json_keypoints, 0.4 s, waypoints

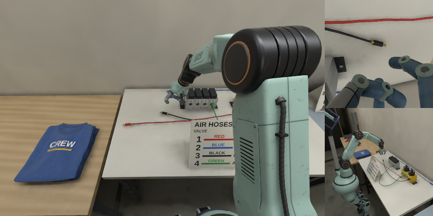R 570 21 135, 21 26 -94, 59 73 34, 39, tips 0 29 102, 23 13 146, -23 13 146. Base. Camera 49 193 670, 66 -15 -74, -22 -98 0
{"arm": {"points": [544.6, -10.4, 248.4, 552.9, -0.5, 125.5, 587.7, 42.6, 145.4], "thumb": [0.0, 28.8, 102.5], "index": [23.3, 13.3, 146.4], "middle": [-23.1, 13.4, 146.4]}, "base": [0.0, 0.0, 0.000]}

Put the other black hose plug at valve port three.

{"arm": {"points": [563.0, 12.4, 187.3, 569.7, 23.8, 64.5, 597.9, 71.1, 84.4], "index": [23.2, 13.3, 146.5], "middle": [-22.9, 13.3, 146.4]}, "base": [0.1, 0.0, 0.000]}
